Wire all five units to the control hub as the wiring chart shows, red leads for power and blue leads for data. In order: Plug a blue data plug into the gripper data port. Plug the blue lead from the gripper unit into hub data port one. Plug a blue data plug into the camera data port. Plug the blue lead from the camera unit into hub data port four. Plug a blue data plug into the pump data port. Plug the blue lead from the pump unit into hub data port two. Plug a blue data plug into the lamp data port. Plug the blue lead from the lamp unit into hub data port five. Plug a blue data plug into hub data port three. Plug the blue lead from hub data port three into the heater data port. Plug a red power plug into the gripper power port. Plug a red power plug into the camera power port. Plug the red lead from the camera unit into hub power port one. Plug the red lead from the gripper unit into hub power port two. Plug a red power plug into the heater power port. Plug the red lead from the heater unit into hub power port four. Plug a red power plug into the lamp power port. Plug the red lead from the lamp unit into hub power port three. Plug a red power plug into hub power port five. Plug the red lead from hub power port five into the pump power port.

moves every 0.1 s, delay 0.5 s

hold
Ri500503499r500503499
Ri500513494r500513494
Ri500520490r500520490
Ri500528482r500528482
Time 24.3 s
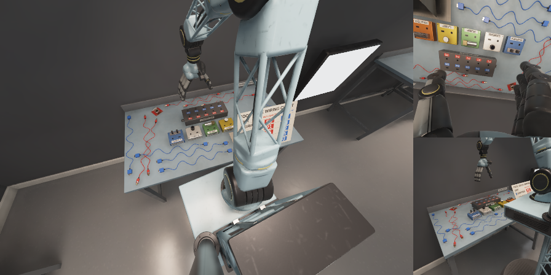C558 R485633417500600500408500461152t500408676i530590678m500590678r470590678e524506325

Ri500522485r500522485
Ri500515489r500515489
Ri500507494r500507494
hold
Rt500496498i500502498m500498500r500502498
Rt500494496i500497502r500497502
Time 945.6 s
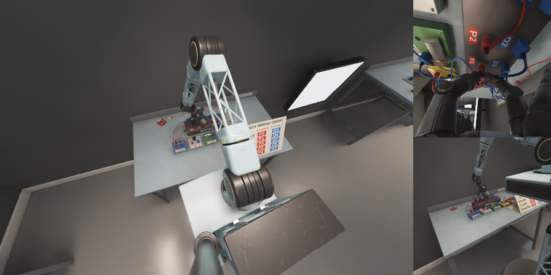C558 R497731441546587519461500592005t500484676i530625657m500512679r470624657e500567389

Ri500492506r500492506
Ri500492506m500480490r500492506
Rt500513495i500492505m500479490r500492505
R500501499i500492505r500492505
R500502499i500492505r500492505
Ri500492504r500492505
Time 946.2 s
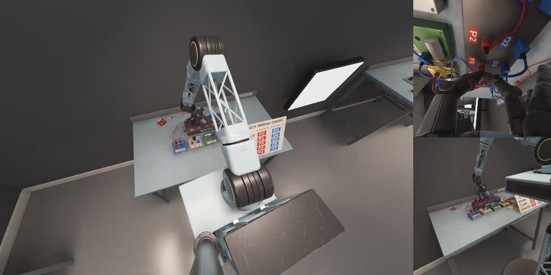C558 R497731441546587519461500592001t500486676i530616664m500510679r470615664e500567389

R500503500
R500504500
R501504499i500495502
R501504499
R500505500
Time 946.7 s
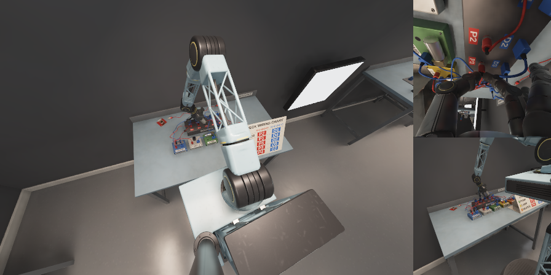C558 R497731441546587520461500592001t500486676i530604672m500511679r470604672e500568389

R500506500
hold
R501506499
R501507499
R501507499
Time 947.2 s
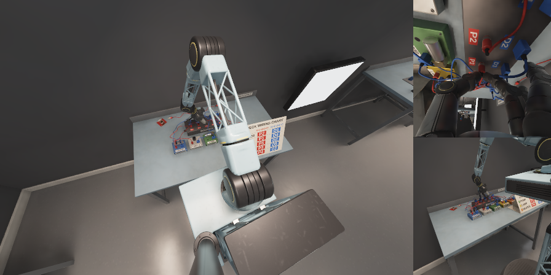C558 R497731441546587520461500592001t500486676i530596675m500511679r470599675e500568389

R500506499
R500506499
hold
hold
R501505500t500511495i500502499m500482491r500502498
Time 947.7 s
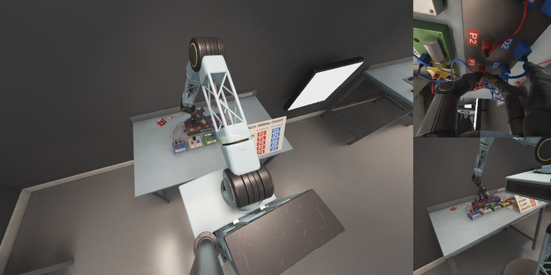C558 R497732441546587520461500592001t500486676i530595676m500511679r470599675e500569390

R501504500t500502498i500513493m500493496r500512493
R501503500t500493500i500522487m500506499r500520487
R500501500t500490500i500521487m500511500r500521485
R500499499t500490501i500516489m500512501r500515488
R500496499i500511491m500511501
R500491500t500497500m500508500
R499487500
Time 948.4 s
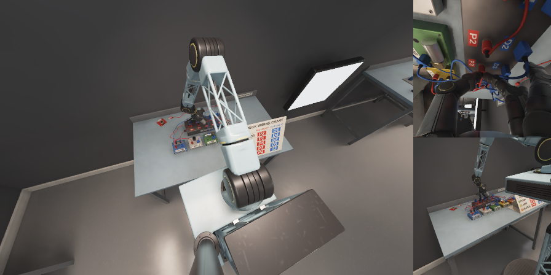C558 R497733441546587520461500592001t500486675i530598674m500511678r470602673e500569390

R499481500m500503500r500501499
R500477500m500501500
R503475501m500497500e508481491
R506478501499500501500m500496500
R505487501
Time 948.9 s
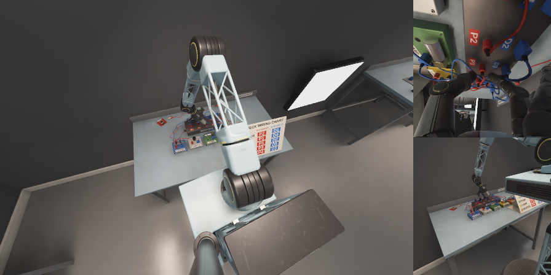C558 R497732441546587519461500592023t500476676i530622659m500523678r470623658e500568389

hold
R500500500m500499500
hold
hold
hold
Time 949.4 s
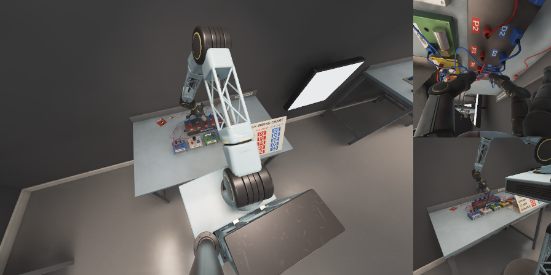C558 R497719441545587519460500592025t500476676i530625657m500524678r470625657e505558385

R510496503499500502500
R521492505498500505500
R529490506497500506500e531486499
R531492505497500506500
R529495507498500506500
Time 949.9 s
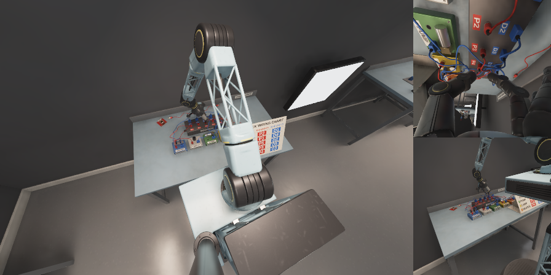C558 R498718441545587519461500592023t500476676i530625657m500522678r470625657e506557385

R530498507498501506500
R530502509497501507500
R528506510497500506500
R525509510498500506500t500501500
R522510509498500505500
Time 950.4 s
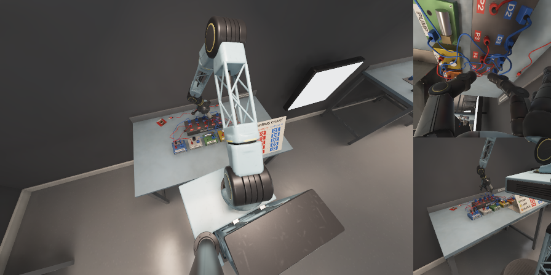C558 R508715443538591516460501592023t500476676i530625657m500522678r470625657e517553384

R518508508498500504500e521508504
R513506506499500503500
R506504503
hold
R500500500
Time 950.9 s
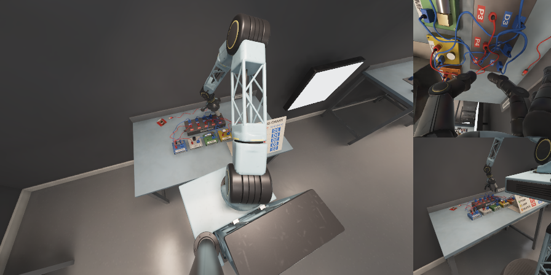C558 R523717448528595512461500592023t500476676i530625657m500522678r470625657e536554386

hold
hold
R498500502500500501500t500496500m500504500
R496500505500501503500t500492500m500507500
R496500508500501503500t500489500m500510500
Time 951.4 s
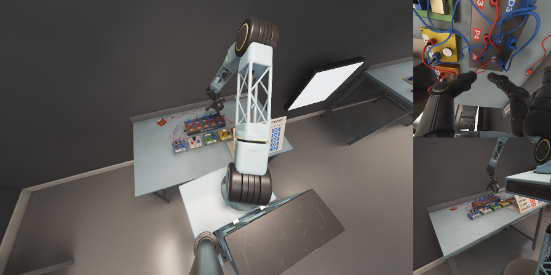C558 R528720450524597510461500592022t500477676i530625657m500522678r470625657e543556388

R496500510500500503500t500488500m500511500
R494501511500500503500t500488500m500512500
R494501511500501502500t500487500m500512500
R495501510500501502500t500487500m500512500
R494501510501501503500t500487500m500512500
R494501510501501503500t500487500m500512500
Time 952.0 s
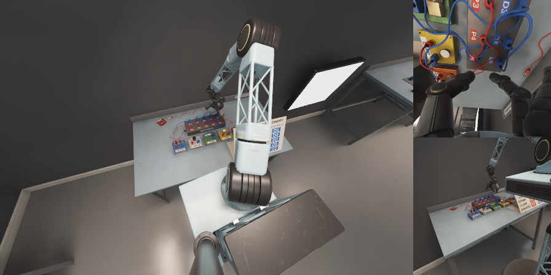C558 R528720452522597510462499592031t500472676i530625657m500526678r470625657e545557388

R494501511500500503500t500487500m500512500
R494502511500500503500t500487500m500512500
R495503511t500488500m500512500
R495503510501501503500t500488500m500512500
R494503510t500488500m500512500e502507503
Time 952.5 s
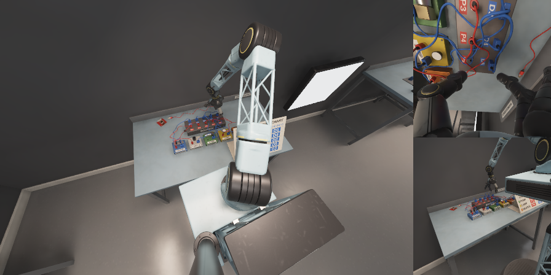C558 R524721458517598510463497593069t500453676i530625657m500545678r470625657e548561390

R495503510500501503500t500486500m500512500
R494503510500500503500t500488500m500511500
R496503509501500503500t500488500m500511500
R498504507501501503500t500490500m500511500
R499504506500501503500t500487500m500511500
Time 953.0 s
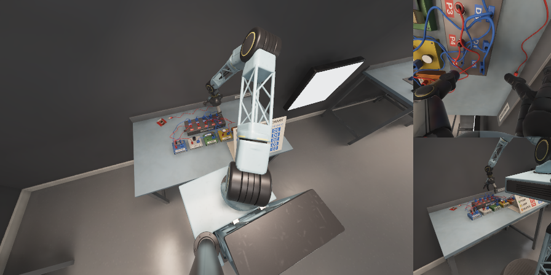C558 R521722464513599510464495593104t500436676i530625657m500563678r470625657e551566392

R499504506500500503500t500489500m500509500
R499504506500500503500
R499504505500501502500
R499505506501501502500e501505502
R499505506501501503500
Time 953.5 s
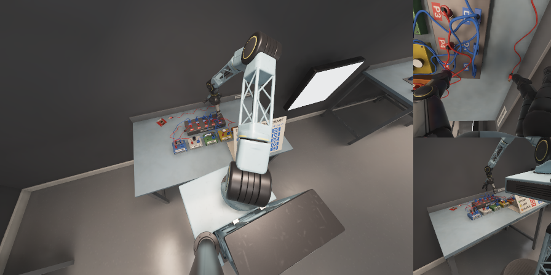C558 R519723469508599510465493593139t500419676i530625657m500581678r470625657e553570394

R499505506500500503500
R499505506500500503500e511511502
R498504505e511511502
R499502503
R499499502e504503501
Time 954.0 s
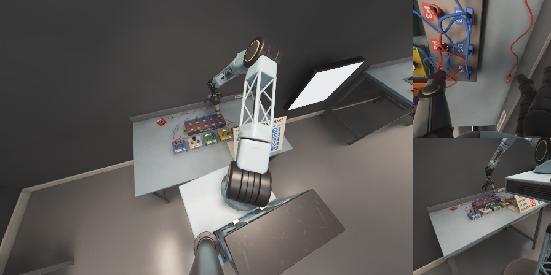C558 R518726472503599510466491594152t500408676i530625657m500590678r470625657e556574395

hold
hold
hold
hold
R500500500
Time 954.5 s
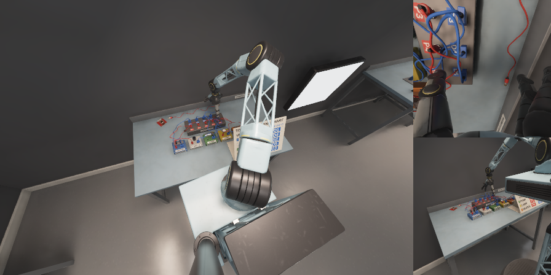C558 R517728475500599510467490594152t500407676i530625657m500590678r470625657e560579396

R500502500
R499505501
R499506501
R499506501
R500505501
R500505500
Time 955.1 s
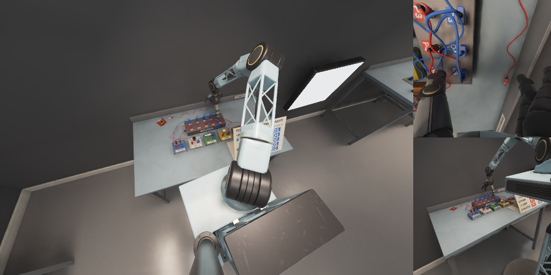C558 R517728475500599510467490594152t500407676i530625657m500590678r470625657e561579396

R500505500
R500506500
R500506500
R500505499
R500503499
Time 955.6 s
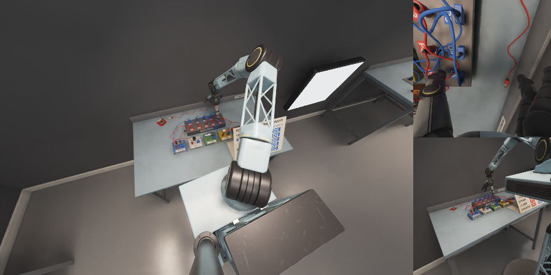C558 R517731475500599510467490594152t500407676i530625657m500590678r470625657e561582397

hold
R500501500
R500502500
R499502500
R499502500
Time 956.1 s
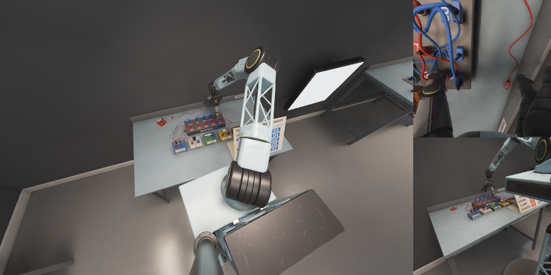C558 R517734475500599510467490594152t500407676i530625657m500590678r470625657e560584398

hold
R500502500
hold
R500502500
hold
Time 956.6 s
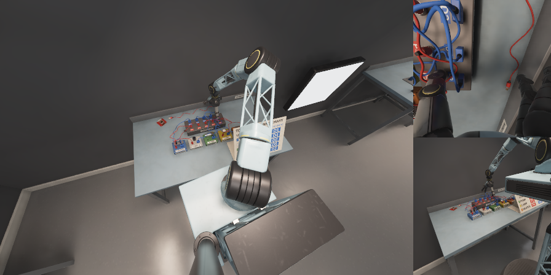C558 R517735475500599510467490594152t500407676i530625657m500590678r470625657e560585398

R500501500
R500501500
hold
hold
hold
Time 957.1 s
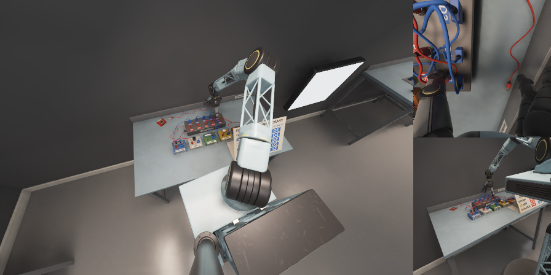C558 R517736475500599510467490594152t500407676i530625657m500590678r470625657e560586398

R502500499
R504499498
R505499498
R506499498
R506500498
R505500497
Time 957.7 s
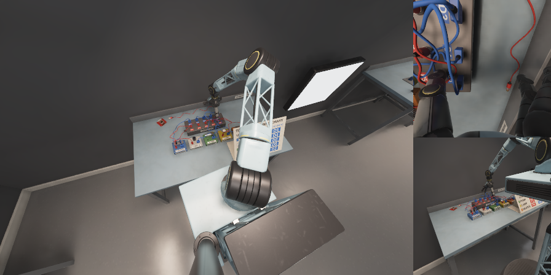C558 R517737475500599510467490594152t500407676i530625657m500590678r470625657e560586399

R505500496
R504500496
R504500496
R504500495
R504500495
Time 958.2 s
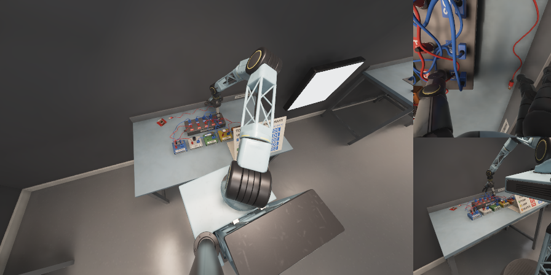C558 R519736474500599510467490594152t500407676i530625657m500590678r470625657e562585398

R503500495t500500499
R503500495
R503500495t500499499
R503500494
R503500494
